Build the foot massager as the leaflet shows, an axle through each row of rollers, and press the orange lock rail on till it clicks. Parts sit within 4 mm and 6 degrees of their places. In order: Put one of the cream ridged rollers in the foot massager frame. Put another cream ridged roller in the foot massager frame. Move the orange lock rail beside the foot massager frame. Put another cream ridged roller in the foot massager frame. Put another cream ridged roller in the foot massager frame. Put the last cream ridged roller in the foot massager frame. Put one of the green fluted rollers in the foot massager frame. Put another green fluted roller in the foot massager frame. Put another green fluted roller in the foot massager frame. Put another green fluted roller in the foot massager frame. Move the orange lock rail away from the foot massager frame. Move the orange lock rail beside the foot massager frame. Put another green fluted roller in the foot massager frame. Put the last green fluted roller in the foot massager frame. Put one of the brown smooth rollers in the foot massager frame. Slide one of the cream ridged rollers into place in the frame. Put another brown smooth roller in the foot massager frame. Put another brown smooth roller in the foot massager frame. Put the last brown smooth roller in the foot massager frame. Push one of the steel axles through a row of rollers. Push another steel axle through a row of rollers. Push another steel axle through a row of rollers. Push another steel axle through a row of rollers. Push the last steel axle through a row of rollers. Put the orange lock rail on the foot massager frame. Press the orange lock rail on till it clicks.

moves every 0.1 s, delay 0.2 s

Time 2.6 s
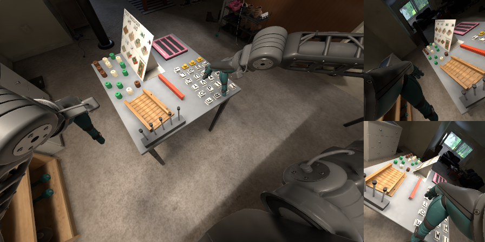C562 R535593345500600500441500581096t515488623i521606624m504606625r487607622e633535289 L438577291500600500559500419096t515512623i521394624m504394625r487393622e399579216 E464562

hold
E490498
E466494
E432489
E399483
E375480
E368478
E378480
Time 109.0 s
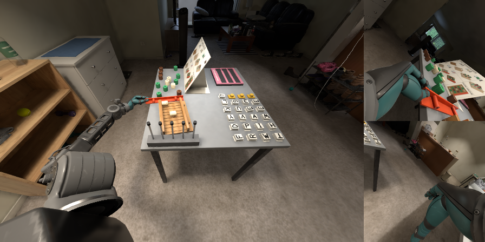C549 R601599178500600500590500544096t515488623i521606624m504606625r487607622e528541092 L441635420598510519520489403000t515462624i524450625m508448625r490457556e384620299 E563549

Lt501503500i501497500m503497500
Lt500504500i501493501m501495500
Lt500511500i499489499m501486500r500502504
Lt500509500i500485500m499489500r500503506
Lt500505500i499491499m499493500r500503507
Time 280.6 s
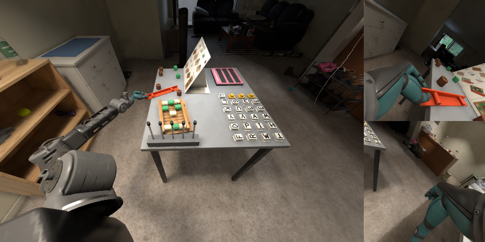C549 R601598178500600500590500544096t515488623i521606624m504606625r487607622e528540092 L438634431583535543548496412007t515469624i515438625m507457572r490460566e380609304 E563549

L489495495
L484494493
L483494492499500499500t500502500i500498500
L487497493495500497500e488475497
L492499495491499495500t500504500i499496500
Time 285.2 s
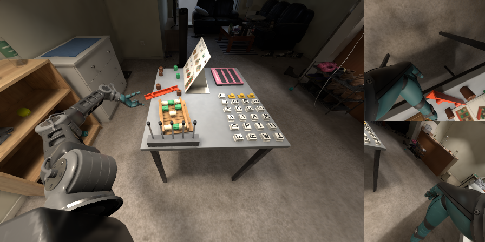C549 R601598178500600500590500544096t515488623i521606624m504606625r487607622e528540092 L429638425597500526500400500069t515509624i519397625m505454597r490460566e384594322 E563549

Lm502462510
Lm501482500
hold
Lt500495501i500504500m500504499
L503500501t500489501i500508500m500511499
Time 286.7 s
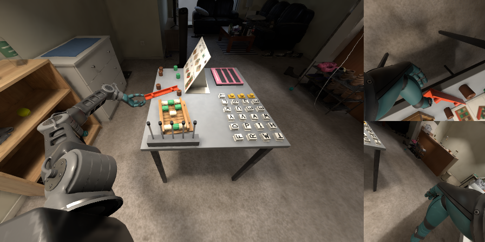C549 R601598178500600500590500544096t515488623i521606624m504606625r487607622e528540092 L433638426597500526500400500036t515479624i524427625m506429625r490460566e385594323 E563549

Lt500497500i500503500
Lt500497499i500502499m500503499
L503500499t500497500i500501500m500501500
L506501497t501493498i499503499m500503499r500500499
L508501497t500501500i500499500m500499500r500500501
L508500499t500494498i500503499m500503499r500500499
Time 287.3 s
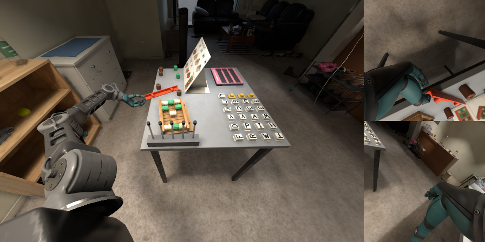C549 R601598178500600500590500544096t515488623i521606624m504606625r487607622e528540092 L434638426597500526500400500020t515471624i524435625m506436625r490460566e385594323 E563549

L507500502t499504501i500498501m500498501r500500501
L507500503t500497500i500501500m500502500r500500499
L507500504t500504501i500498501m500498501r500500501
L507500504t501495499i500502499m500503499r500500499
L507500504t500502501i500500501m500499501r500500501
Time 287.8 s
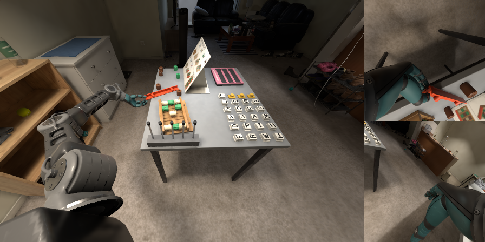C549 R601598178500600500590500544096t515488623i521606624m504606625r487607622e528540092 L437638426597500526500400500018t515469624i524436625m506436625r490460566e385594323 E563549

L507499503
L504499502
hold
hold
hold
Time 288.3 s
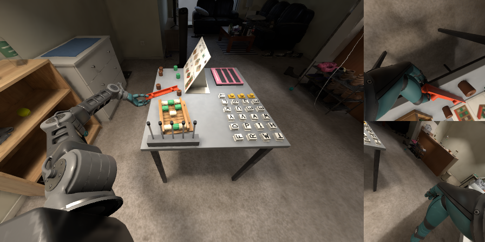C549 R601598178500600500590500544096t515488623i521606624m504606625r487607622e528540092 L441638427597500526500400500019t515470624i524436626m506436626r490460566e386594325 E563549

Lt500494500i500507500m500506500
hold
Lt500494500i500508500m500506500
Lt500495499i500508499m500506499
Lt500495499i500507499m500506499
Lt500495500i500502499m500506500
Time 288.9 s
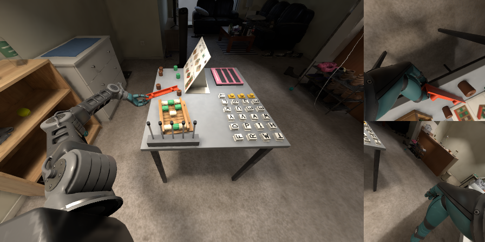C549 R601598178500600500590500544096t515488623i521606624m504606625r487607622e528540092 L441638427597500526500400500006t515464625i524443626m506442626r490460566e387594325 E563549

Lt500499500i499503499m500500499
Lt502485494i497509496m500506496r500500498
Lt504471486i496516493m499512492r500500497
Lt505463479i495520490m498517490
Lt505465480r500500497
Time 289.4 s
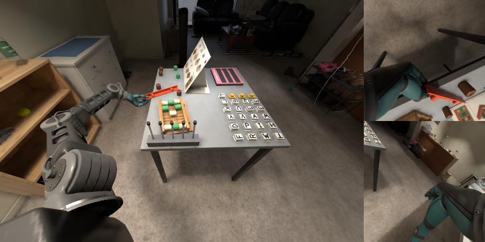C549 R601598178500600500590500544096t515488623i521606624m504606625r487607622e528540092 L440638427597500526500400500000t515462624i524447626m507446625r490460565e387594325 E563549

L500497500i494520490m498517490r500500497
L500492500
L500487500r500500497
L500483500
L501480501t505464481i493519491m499516491r500499497
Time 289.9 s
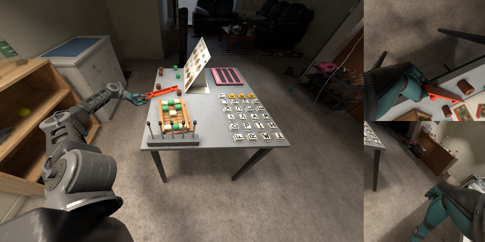C549 R601598178500600500590500544096t515488623i521606624m504606625r487607622e528540092 L440636427597500526500400500000t515461624i525447625m506446624r490460561e386593325 E563549

L500478501500499500500
L499474502500498500500
L497471503499495501500t505464480i493518491r500499498
L495468505498493502500
L494466507498492502500
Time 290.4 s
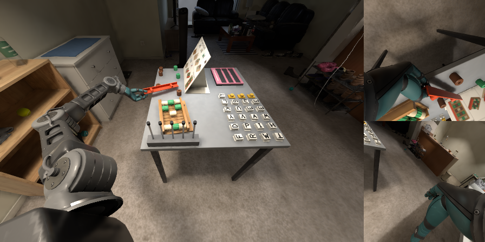C549 R601598178500600500590500544096t515488623i521606624m504606625r487607622e527540092 L440623428596502529501400501000t515462624i525449625m507447624r490459557e383588324 E563549

L494467510499490502500t506463480r499499499
L496469513498489502500
L497475516498488502500
L499482518498487501500e503491506
L500488519498486501500e504493506
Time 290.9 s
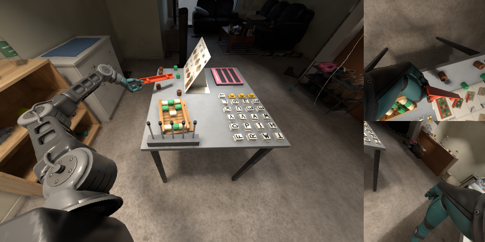C549 R601598178500600500590500544096t515488623i521606624m504606625r487607622e528540092 L437609433590507543505400505000t515462624i524448625m507447624r489457556e381581323 E563549

L501492519498487501500
L502494520498487502500
L501496521498487502500
L502495522498487501500
L501495522498486501500
